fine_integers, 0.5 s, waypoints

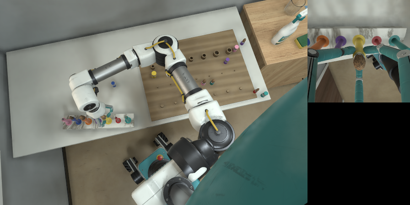R 409 59 122, -5 1 -100, -91 -40 4, 18, tips 0 -14 198, 13 9 198, -14 9 198. Base. Camera 91 1 1212, 20 -16 -97, -62 -79 0
40899,5901,12233,26098,-17059,-695,1810,0,-1373,19807,1269,893,19814,-1430,939,19848,0,0,0

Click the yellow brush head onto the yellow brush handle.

40840,5838,13343,26099,-17056,-709,286,-100,-172,19408,-1015,-93,18934,1179,-359,18746,20,-16,2
